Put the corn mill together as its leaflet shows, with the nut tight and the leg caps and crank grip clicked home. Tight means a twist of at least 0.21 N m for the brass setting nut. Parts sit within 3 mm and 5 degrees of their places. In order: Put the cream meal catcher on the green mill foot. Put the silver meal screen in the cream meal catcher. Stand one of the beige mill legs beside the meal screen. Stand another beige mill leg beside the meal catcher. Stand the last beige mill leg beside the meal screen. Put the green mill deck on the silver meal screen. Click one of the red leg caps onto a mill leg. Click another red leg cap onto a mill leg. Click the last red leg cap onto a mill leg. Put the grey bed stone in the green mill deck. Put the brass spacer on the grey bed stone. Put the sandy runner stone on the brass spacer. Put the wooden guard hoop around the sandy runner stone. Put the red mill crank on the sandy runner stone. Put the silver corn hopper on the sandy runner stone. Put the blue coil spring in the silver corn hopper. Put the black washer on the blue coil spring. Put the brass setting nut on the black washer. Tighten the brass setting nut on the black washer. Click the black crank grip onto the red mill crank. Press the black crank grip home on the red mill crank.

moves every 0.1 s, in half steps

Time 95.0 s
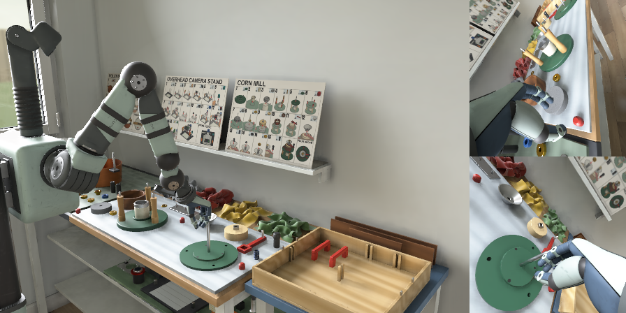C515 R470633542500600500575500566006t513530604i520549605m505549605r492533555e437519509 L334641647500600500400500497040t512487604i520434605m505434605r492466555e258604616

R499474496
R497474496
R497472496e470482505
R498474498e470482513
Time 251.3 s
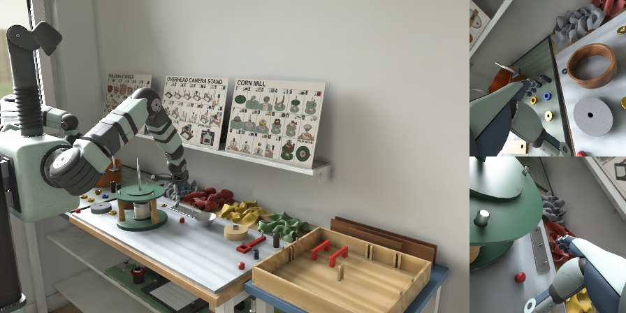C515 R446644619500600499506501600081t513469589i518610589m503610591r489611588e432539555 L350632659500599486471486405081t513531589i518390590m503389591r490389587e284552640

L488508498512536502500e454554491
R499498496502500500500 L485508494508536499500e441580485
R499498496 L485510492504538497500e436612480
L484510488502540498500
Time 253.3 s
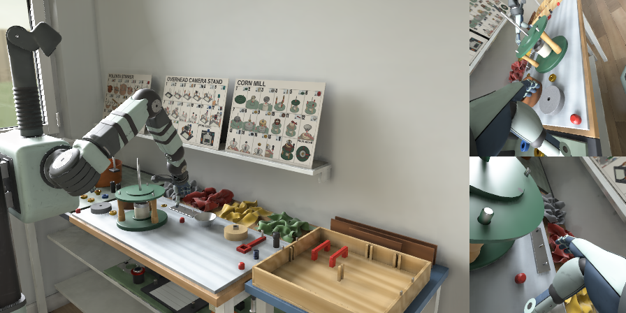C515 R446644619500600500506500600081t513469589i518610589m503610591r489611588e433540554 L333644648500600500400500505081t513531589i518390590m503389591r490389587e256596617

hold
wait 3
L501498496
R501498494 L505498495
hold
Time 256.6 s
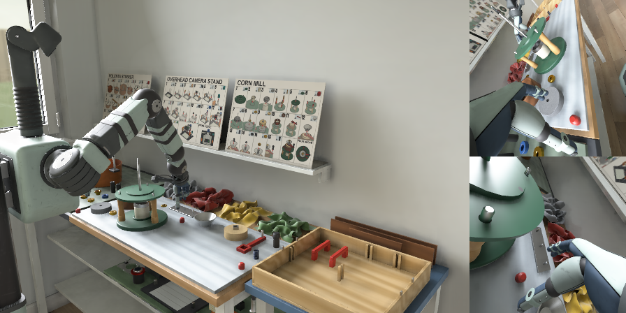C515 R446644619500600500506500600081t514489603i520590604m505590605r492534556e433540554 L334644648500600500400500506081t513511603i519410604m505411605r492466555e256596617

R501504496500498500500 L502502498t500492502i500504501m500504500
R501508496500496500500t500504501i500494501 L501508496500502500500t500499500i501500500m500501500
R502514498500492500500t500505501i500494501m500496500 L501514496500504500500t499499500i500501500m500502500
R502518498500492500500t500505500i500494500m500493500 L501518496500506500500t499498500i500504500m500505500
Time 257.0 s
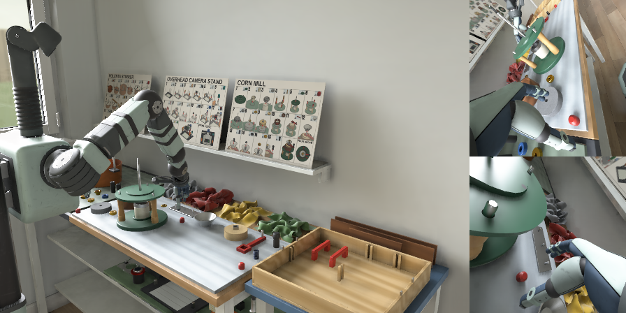C515 R447646619500600500503500600079t513494604i520584605m505587605r491534555e434541554 L334646648500600499400500507081t513507604i520413605m505413605r492466555e256596618

R501520496500490500500t500506500i500495500m500495500 L503520495t500493501i500506501m500509500
R501518496500490500500t499507500i500494500m500494500 L501518496502504500500t500491500i500507500m500511500
R503520495500490500500i500495500m500495500 L499518496502506500500t500490500i500508500m500511500
R504520497500492500500t500506500i500493500m500493500 L499518496500506500500t500489500i500510500m500505500
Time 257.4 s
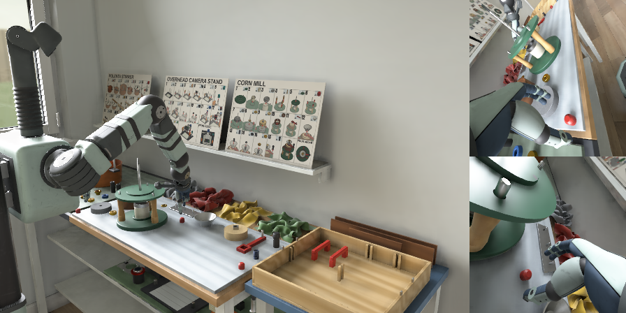C515 R447650619500600500496500600064t513501605i520577605m505579605r491534555e436545556 L334650648500600500401500511063t513499605i520422605m505424605r492466555e256596618

R502520498500492502500t500508500m500492500 L500518498500504500500t500489500i500511500m500505500
R500518498502492500500t500510500i500494500m500490500 L500518498500504500500t500494500i500511500m500505500
R499520496502492500500t500510500i500495500m500489500 L500518498500504500500t500496500i500505500
R501518496500494500500t500504500i500495500m500495500 L499518496t500496500i500504500m500505500
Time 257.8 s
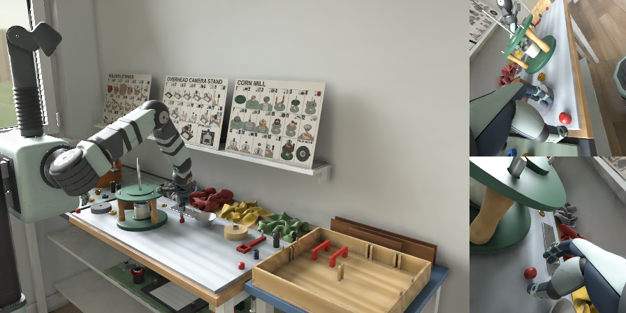C515 R447654619500600500490500600046t513511605i520570605m505568605r491534555e438549556 L334654648500600500401500514045t513489605i520434605m505431605r492466555e256595619

R502518498t500503500i500495500m500496500 L497518496i500503500m500505500
R500518498t500499500i500499500m500499500 L499518496t500496500m500505500
R500520498t501511499i500495500m500494499r500500499 L500518498t501489498i500506499m500506499r500500499
R499518496t500501500i500498500m500499500r501500500 L500518498t500501500i500501500m500501500r500500499
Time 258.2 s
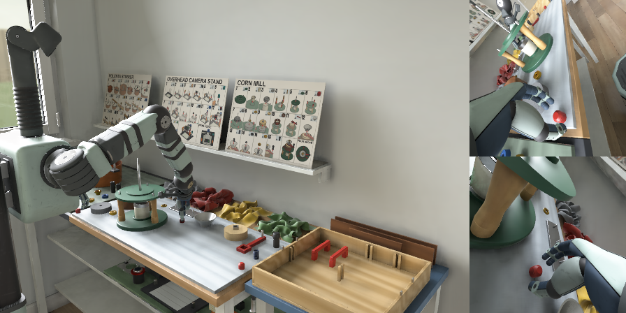C515 R447659619500600500489500599039t513514605i520566605m505564605r491534555e439553557 L334658648500600500401500515034t513484604i520437605m505436605r492466555e257595619

R499514496t500506499i500496499m500497499 L500514498t500501500i500499500r500500501
R499510496t499497500i500499500m500502500r500500501 L501508496r500500501
Rt500498500
Ri500501501
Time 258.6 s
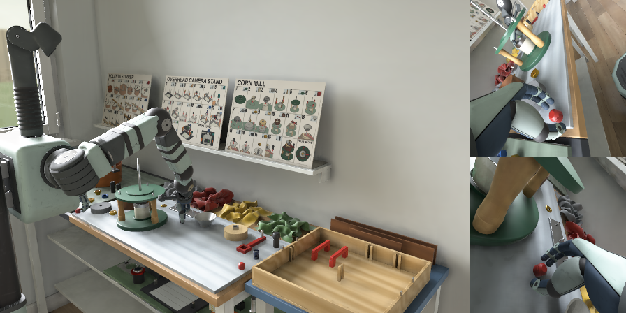C515 R447661619500600500489500599035t513516604i520563605m505564605r492534556e439555558 L334661648500600500401500515036t513485604i520436605m505436605r492466556e257595619

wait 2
R498498500t500502500i500497499m500498500 L498500498t500497500i500502500m500502500
Rt500505500i500494499m500496500 Lt500495500i500505500m500505500
Ri500494500 L498500498t500495500
Rt500504500m500496500 Lt500495500i500505500m500505500
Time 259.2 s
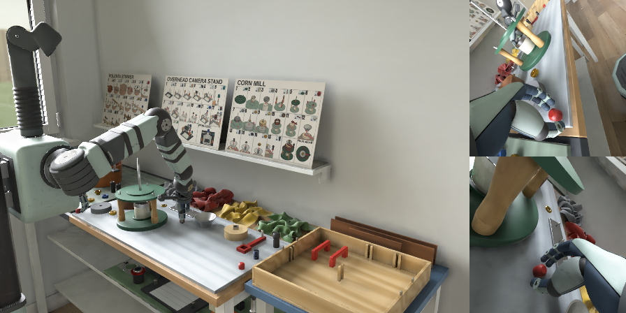C515 R447661619500600500489500599028t513519604i520559605m505561605r492534556e439555558 L334661648500600500401500515028t513481604i520440605m505440605r492466556e257595619

Rt500504500i500496500m500496500 Lt500496500i500505500m500505500
Ri500495500m500496500 Lt500496500i500505500m500505500
Rt500504500i500495500m500496500 Lt500496500i500505500m500505500
Rt500504500i500495500m500496500 Lt500496500i500505500m500505500
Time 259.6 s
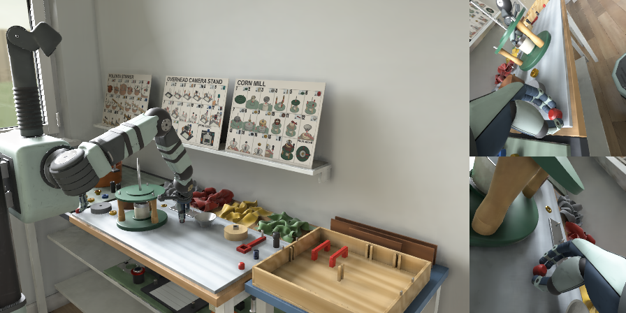C515 R447661619500600500489500599020t513522604i520554605m505556605r492534556e439555558 L334661648500600500401500514018t513477604i520446605m505446605r492466556e257595619

Ri500495500m500496500 Lt499496500i500505500m500505500
Rt500501500i500495500m500496501 Lt499501500m500505500
Rt500499500i500500499m500496501 Lt500496499i500502499m500502499
Ri500501499m500496500 Lt501489496i499504498m500504497r500500498
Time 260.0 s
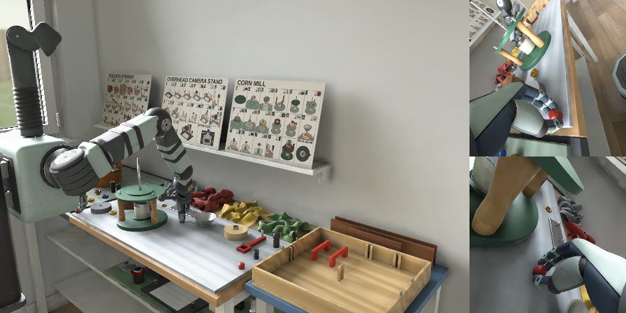C515 R447661619500600500489500599016t513523605i520551606m505552606r492534556e439555558 L334661648500600500401500514015t512477605i520449606m505449606r492466556e257595619

Rm500494500 Lt502481494i499506498m500505497
Rt500503499i500499500m500499499 Li499507498m500506497r500500497
Rt500508498i499497499m500498498r500500499 Li498508497m500507497
Rt500510498i499496499m500498498r500500497 Li498510497m500508497r500500498
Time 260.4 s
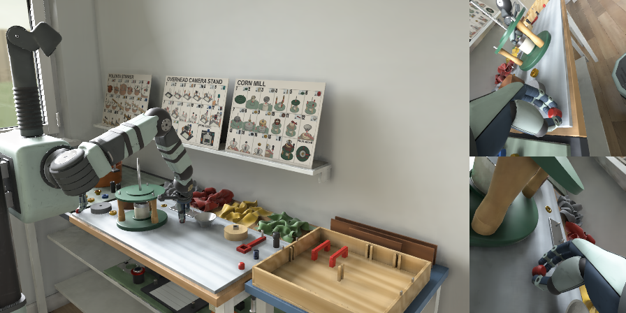C515 R447661619500600500489500599015t513523604i520551605m505550605r492534556e439555558 L334661648500600500401500514012t513473604i520448606m505449605r492466553e257595619

Rm500497498 Lr500500498
Rt501509498i500496499m500496498 Lr500500498
R500498498t501511497i499494499m500494498r500500498 L500496498t501490497i499507498m500505498r500500498
R500492498i499494498r500500498 L500488498r500500498
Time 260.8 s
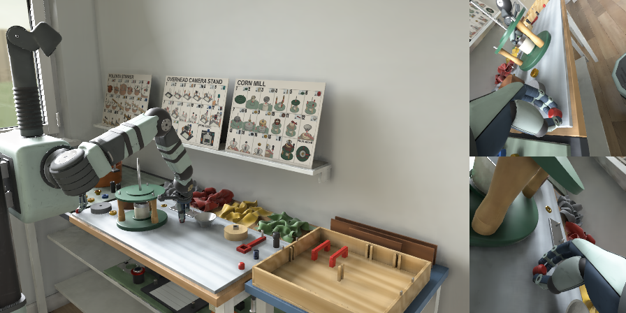C515 R447661619500600500489500599013t513525604i520551605m505550605r492534553e439555558 L334661648500600500401500514012t513473604i520448606m505449605r492466550e257595619

R500484498i499494498r500500498 L500478498r500499498
R499476496r500500498 L500466498r500499498
R499468496 L500454498
R499458496r500500498 L502442498
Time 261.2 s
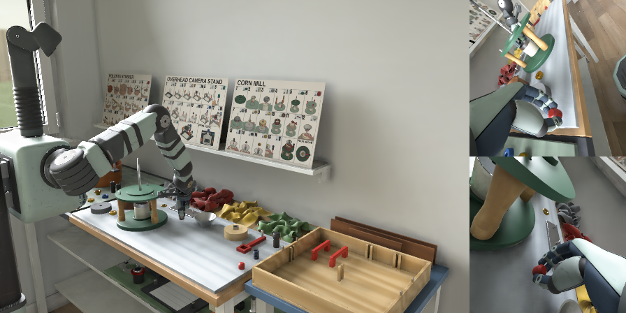C515 R447657619500600500489500599012t513525604i520550605m505549605r492534550e438551557 L334655648500600500401500514012t513474604i520449606m505449605r492465548e256595619

R499452496 L508434497r500499499
R499450496r500501498 L522434498
R502448498 L538440500
R502448498 L551454502
